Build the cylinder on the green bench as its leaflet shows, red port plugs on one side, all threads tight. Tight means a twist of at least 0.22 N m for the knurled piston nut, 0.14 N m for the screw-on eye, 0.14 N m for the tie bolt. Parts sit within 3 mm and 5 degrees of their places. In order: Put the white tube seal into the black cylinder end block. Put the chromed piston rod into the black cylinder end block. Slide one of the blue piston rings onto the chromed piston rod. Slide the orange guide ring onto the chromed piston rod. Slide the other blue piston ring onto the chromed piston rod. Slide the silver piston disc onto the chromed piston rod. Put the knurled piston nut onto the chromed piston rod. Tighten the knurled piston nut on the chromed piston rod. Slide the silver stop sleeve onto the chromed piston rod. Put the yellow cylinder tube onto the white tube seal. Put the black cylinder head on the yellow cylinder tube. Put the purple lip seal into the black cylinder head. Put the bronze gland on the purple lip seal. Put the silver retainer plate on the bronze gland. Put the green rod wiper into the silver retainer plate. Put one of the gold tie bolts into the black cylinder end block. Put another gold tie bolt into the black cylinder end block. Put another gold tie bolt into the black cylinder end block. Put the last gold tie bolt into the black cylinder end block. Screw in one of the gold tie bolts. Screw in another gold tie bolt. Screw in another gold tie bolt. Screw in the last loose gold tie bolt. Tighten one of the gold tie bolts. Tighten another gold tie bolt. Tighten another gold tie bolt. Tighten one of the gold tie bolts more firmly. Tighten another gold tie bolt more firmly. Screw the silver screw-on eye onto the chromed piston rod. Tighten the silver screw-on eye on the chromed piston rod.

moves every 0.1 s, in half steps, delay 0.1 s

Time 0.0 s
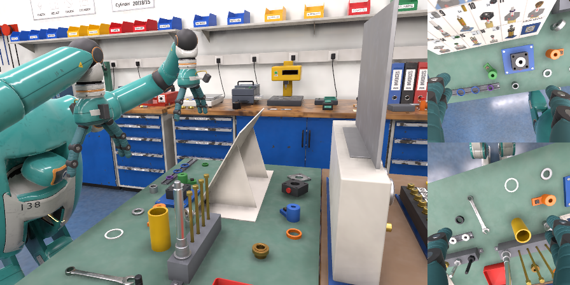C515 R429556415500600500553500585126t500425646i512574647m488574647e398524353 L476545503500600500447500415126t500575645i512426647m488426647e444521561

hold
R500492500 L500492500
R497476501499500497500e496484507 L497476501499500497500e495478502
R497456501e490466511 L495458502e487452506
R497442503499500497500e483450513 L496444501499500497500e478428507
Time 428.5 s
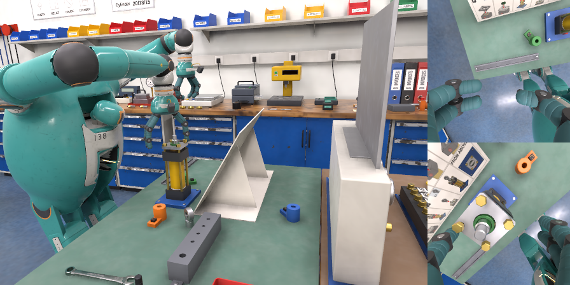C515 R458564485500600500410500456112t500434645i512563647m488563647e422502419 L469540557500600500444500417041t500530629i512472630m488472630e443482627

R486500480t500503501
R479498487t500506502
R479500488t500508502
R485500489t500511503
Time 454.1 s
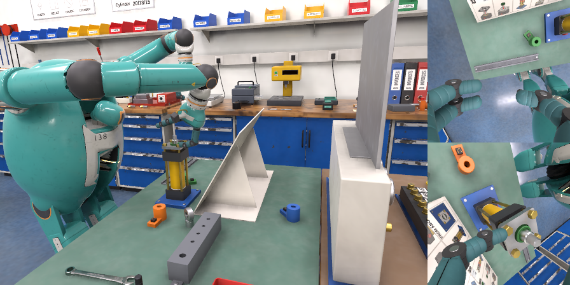C515 R470566475464589527429455554085t500502637i512604628m488604628e426510423 L469540557500600500444500417041t500530629i512472630m488472630e443482627

Rt500517487
Rt500521484
Rt500520485
Rt500520486
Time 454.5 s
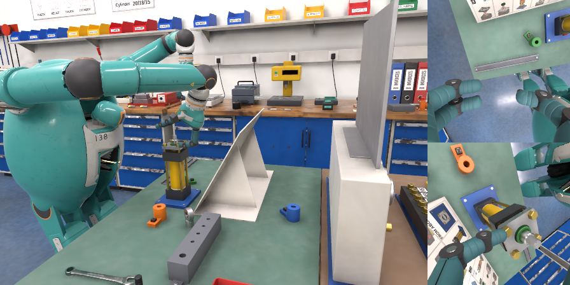C515 R469566475465590527429455555085t500502635i512604628m488604628e425510421 L469540557500600500444500417041t500530629i512472630m488472630e443482627

Rt500519487
R470500515t500519488
R467500516501498503500t500518489
R467502516502510505500
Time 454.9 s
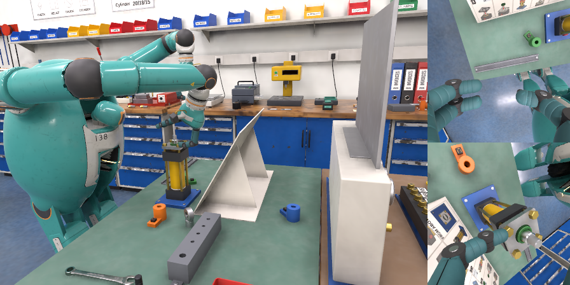C515 R470566475465590527429456555084t500503636i512604628m488604628e425509421 L470540557500600500444500417041t500530629i512472630m488472630e443482627

R469504517502524505500t500520487
R468504519501530504500t500521484
R470504521501530503500t500521483
R471504524503532503500t500521483e480496472
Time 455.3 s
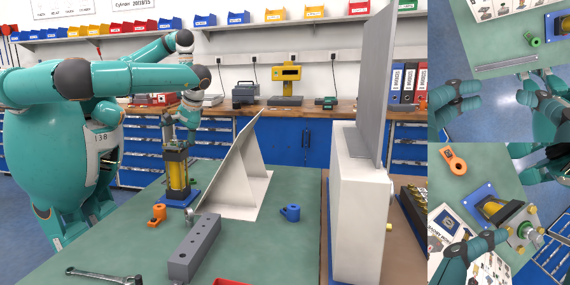C515 R469566474472590534443456569083t500504637i512604628m488604628e422509416 L469540556500600500444500417041t500530629i512472630m488472630e443482627

R472502526503532503500t500521483
R473500529503532503500
R475502530503532503500
R478500533503532503500
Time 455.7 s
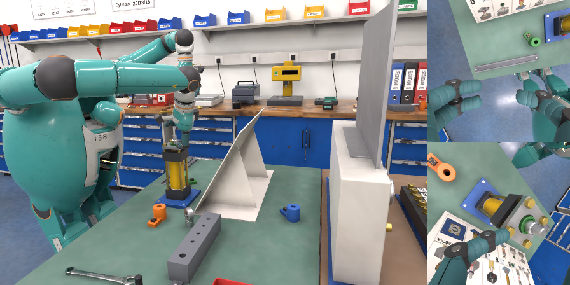C515 R468566474483589541464455582081t500506636i512604628m488604628e417508410 L469540556500600500444500417041t500530629i512472630m488472630e443482627

R480500535503528503500
R481498536504516501500t500518484
Rt500518485
Rt500517485
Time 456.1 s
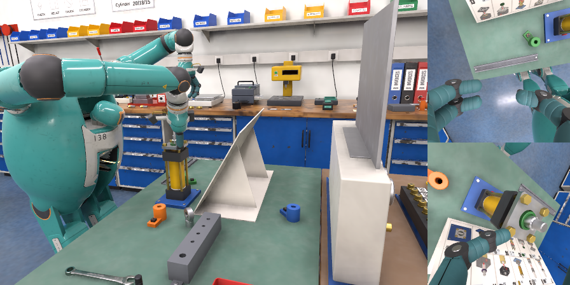C515 R467566473491589544481455587081t500506636i512604628m488604628e413507405 L469540556500600500444500417041t500530629i512472630m488472630e443482627

Rt500517486
R487500538503498503500t500516486
R485498537503512503500e501490503
R485498539502526501500
R486498540503532499500
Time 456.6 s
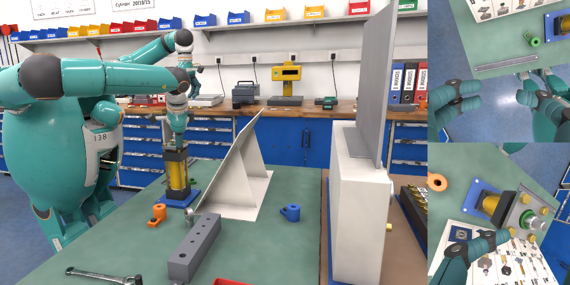C515 R467566473492589545486455588081t500506635i512604628m488604628e412506404 L469540556500600500444500417041t500530629i512472630m488472630e443482627

R488498540504530499500
R491498539504516501500t500517485
Rt500518485
R495498539502498501500t500519484
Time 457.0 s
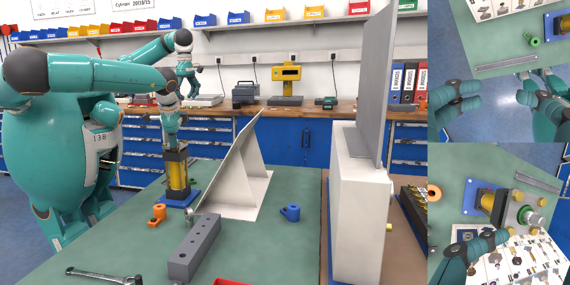C515 R466566474503589545505455589082t500505635i512604628m488604628e408504401 L469539556500600500444500417041t500530629i512472630m488472630e443482627

R495498539t500520484
Rt500520483
R495498539503498499500
R497498541503512499500t500520483
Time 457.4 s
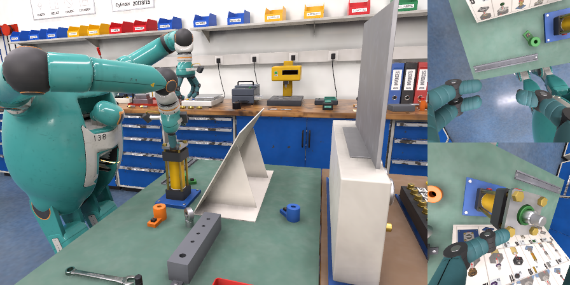C515 R466566474503589545506455589081t500506635i512604628m488604628e408503401 L469539556500600500444500417041t500530629i512472630m488472630e443482627

R497496541504526501500t500520483
R498496542504532499500e500478506
R500496542503530499500t500520484
R503496541503518499500
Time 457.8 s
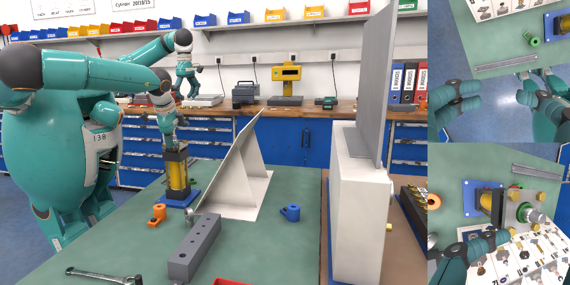C515 R466567474509589544519455587081t500506634i512604628m488604628e405501400 L468539556500600500444500417041t500530629i512472630m488472630e443482627

Rt500519485
hold
R507496541
R507496541503500499500
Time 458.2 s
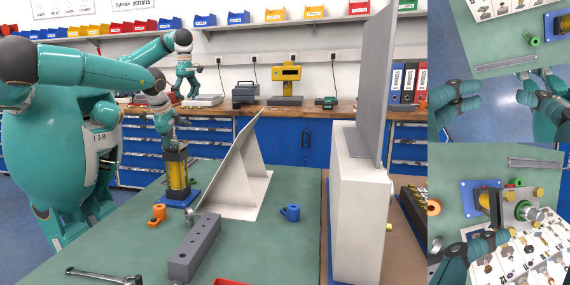C515 R465567474514589543530455584081t500506635i512604628m488604628e404499399 L468539556500600500444500417041t500530629i512472630m488472630e443482627

R507496541503512499500
R507496541503526497500
R510496539503532497500
R512494540503532499500
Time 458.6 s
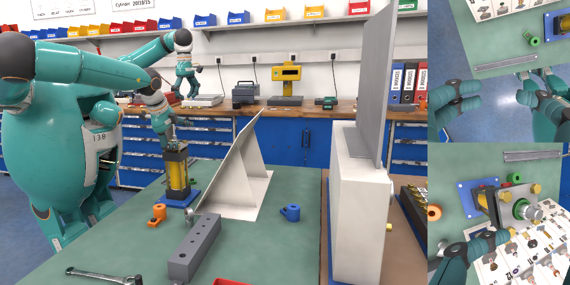C515 R465567474521589540542455579081t500506635i512604628m488604628e403497399 L468539556500600500444500417041t500530629i512472630m488472630e443482627

R514494539503518497500
R517496537503504497500
Rt500520484
hold
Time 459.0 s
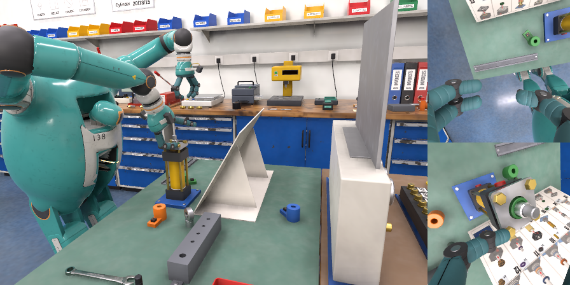C515 R464567475525589537552455572081t500506635i512604628m488604628e403494400 L468539556500600500444500417041t500530629i512472630m488472630e443482627

Rt500520483
hold
hold
hold
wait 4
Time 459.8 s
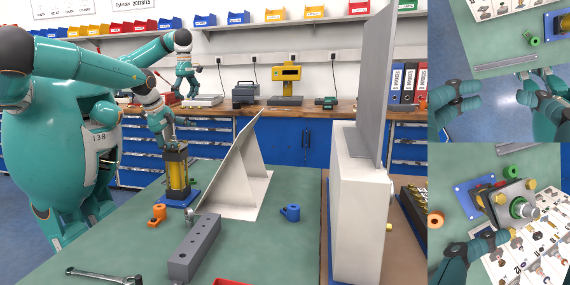C515 R464567475525589537553455572081t500506635i512604628m488604628e403494400 L468539556500600500444500417041t500530629i512472630m488472630e443482627

hold
Rt500520484
hold
hold
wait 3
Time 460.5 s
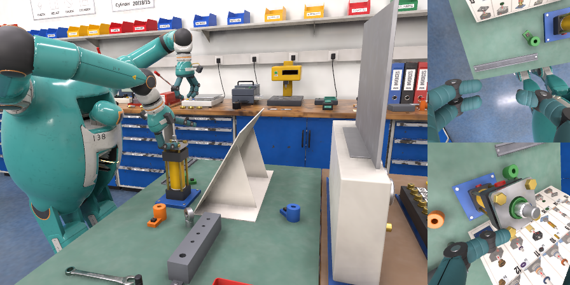C515 R464567475525589537553455572081t500506635i512604628m488604628e403494400 L468539556500600500444500417041t500530629i512472630m488472630e443482627

R517494536501512496500
R516494535501528496500e516474522
R518494534503534497500e517472525
R521494532503530497500
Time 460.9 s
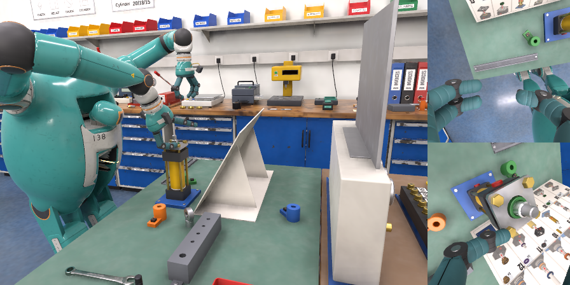C515 R464567475530590533560456566080t500506635i512604628m488604628e403492401 L468539556500600500444500417041t500530629i512472630m488472630e443482627

R521494530501518496500
R524494529t500520483
hold
hold
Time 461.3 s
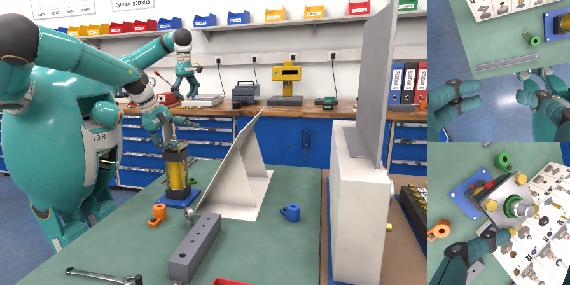C515 R463567475535590528570456556080t500507635i512604628m488604628e404489402 L468539556500600500444500417041t500530629i512472630m488472630e443482627

R519494519
R513494511
R509494505
R504490499t500516485
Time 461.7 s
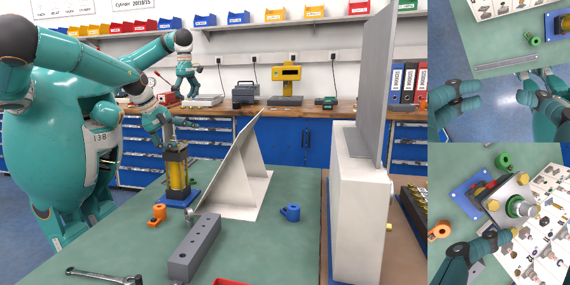C515 R463567475534590528570456556077t500509633i512604628m488604628e403489402 L468539557500600500444500417041t500530629i512472630m488472630e443482627

R501484496t500512488
R492486493500498500500t500498501
R472490488500494500500t500487512
R459490490500490500500t500485514
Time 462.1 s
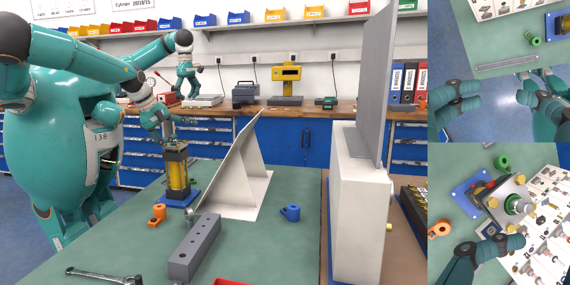C515 R462564474535589530568454557067t500520624i512604628m488604628e400488400 L469540557500600500444500417041t500530629i512472630m488472630e443482627

R456496504500486500500t500488510
R460502518500486500500t500493506
R473510523499490502500e505496504
R489514520499494502500t500498501e514498509
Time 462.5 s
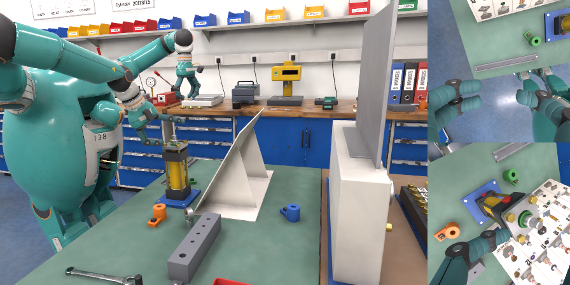C515 R452564475533589533563454563081t500506637i512604628m488604628e395488396 L469540557500600500444500417041t500530629i512472630m488472630e443482627

R498510512500496500500
hold
Rt500500499
Rt500501499
hold
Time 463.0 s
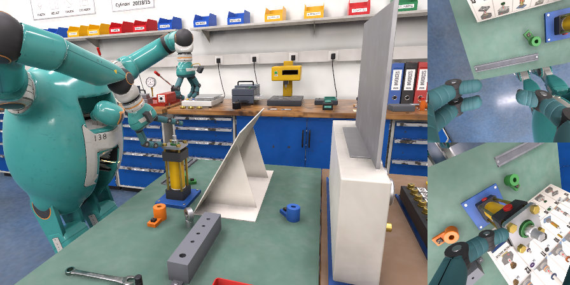C515 R452565478532589533561454564082t500505637i512604628m488604628e397488398 L469540557500600500444500417041t500530629i512472630m488472630e443482627

hold
R501502498500498500500
R500502500500494500500
R502502501500492500500
R503502503
R504502508
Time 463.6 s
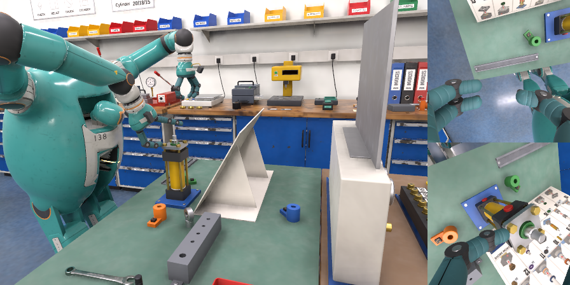C515 R452566478530589535559454567082t500505636i512604628m488604628e397488398 L469540557500600500444500417041t500530629i512472630m488472630e443482627

R507500511
R509500510
R511500512t500502497
R514502515t500506493
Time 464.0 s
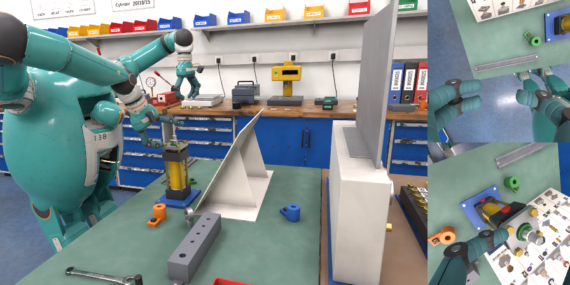C515 R452566479530589534558454567083t500504637i512604628m488604628e399489399 L469540557500600500444500417041t500530629i512472630m488472630e443482627

R514504520t500508492
R514502522503498499500t500513490
R512500521t500517487
Rt500520486
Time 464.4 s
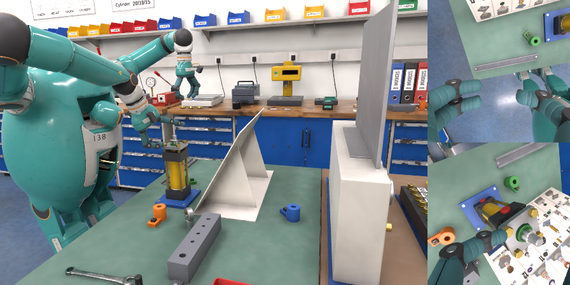C515 R453566479530589534559455567085t500502634i512604628m488604628e400489400 L468539556500600500444500417041t500530629i512472630m488472630e443482627

Rt500519488
Rt500517491
Rt500516492
R516494529t500516493
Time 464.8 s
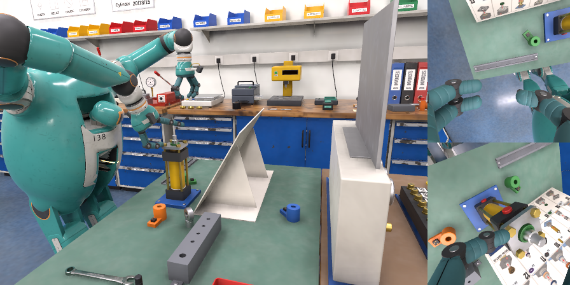C515 R452567479529589534559455567081t500506634i512604628m488604628e400489399 L468539556500600500444500417041t500530629i512472630m488472630e443482627

R517494531501500498500t500517492
R519496532503512499500t500518490
R519498532503526497500t500519486
R521500532501534496500e528488529
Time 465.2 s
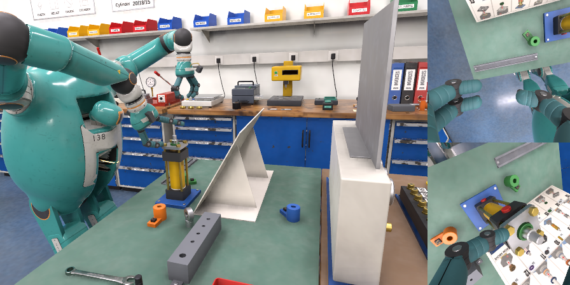C515 R452566479531589532563455564082t500505637i512604628m488604628e400488400 L468539556500600500444500417041t500530629i512472630m488472630e443482627

R523500531501534496500t500517487e531488532
R526498530503534497500t500516487
R526498528503534497500t500515488
R530498525503534497500t500514489
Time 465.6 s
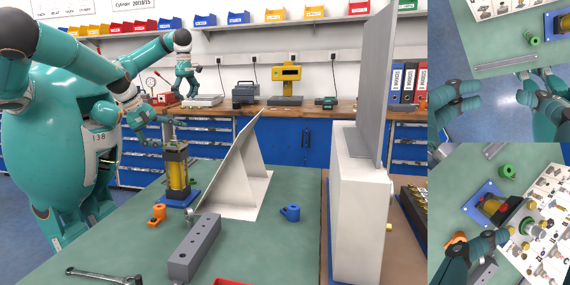C515 R451566480539589522578455545081t500506637i512604628m488604628e403486404 L468539556500600500444500417041t500530629i512472630m488472630e443482627

R530498523501534496500t500514488
R532498519501534496500t500515488
R532498517501532496500t500516487
R531498515501520496500t500518485
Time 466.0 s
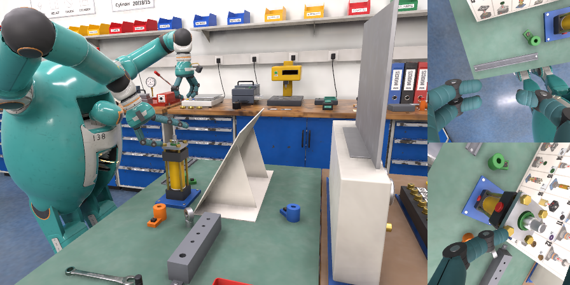C515 R452566481543590511587455522083t500504636i512604628m488604628e408486408 L468539557500600500444500417041t500530629i512472630m488472630e443482627

Rt500520484
Rt500521483
R532496511502500494500
hold
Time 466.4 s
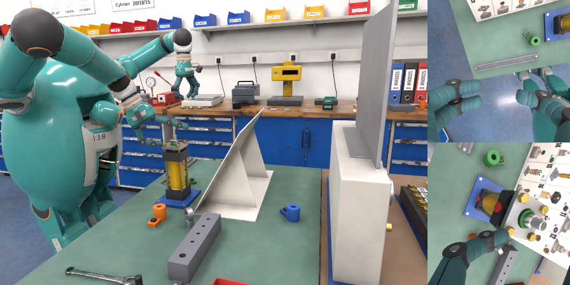C515 R451566481544590507589456514082t500505635i512604628m488604628e410486410 L468539557500600500444500417041t500530629i512472630m488472630e443482627

hold
R535496510501514496500t500521483
R535496510501530496500e523494531
R537496508499536496500e527492539
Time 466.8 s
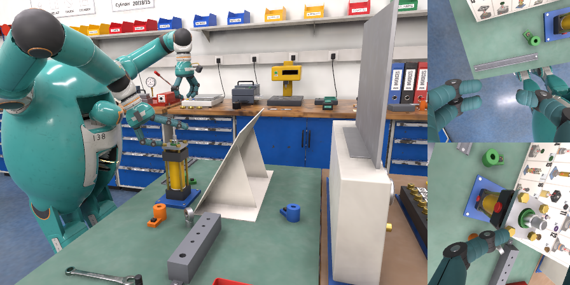C515 R451567482544590505589456510081t500506635i512604628m488604628e411486411 L468539557500600500444500417041t500530629i512472630m488472630e443482627

R538494507499534496500e526496536
R539496505502522494500e516500522
hold
hold
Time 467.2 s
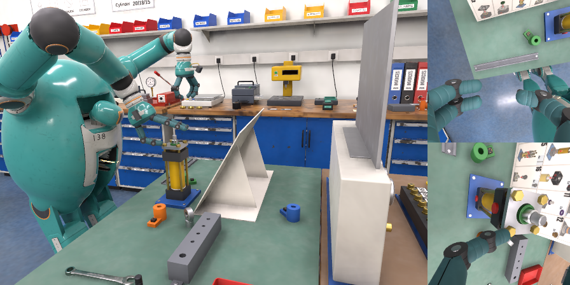C515 R451567483544590495589456491081t500506635i512604628m488604628e416484418 L468539557500600500444500417041t500530629i512472630m488472630e443482627

hold
R538496500499516496500
R538494500499532496500
R539496498499538496500
